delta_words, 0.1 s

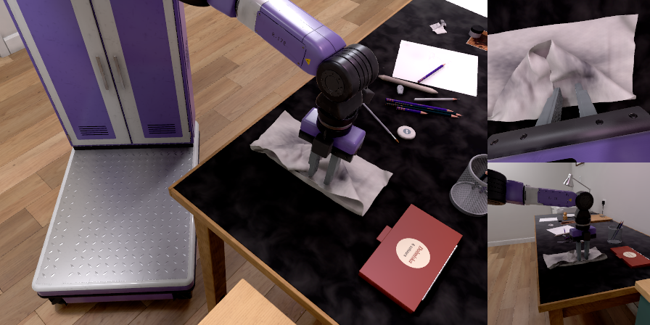R 170 667 529, 0 100 1, 81 0 -58, 26. Camera 1436, 1 77 64, 100 -1 0

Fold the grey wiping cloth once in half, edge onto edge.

R down 2
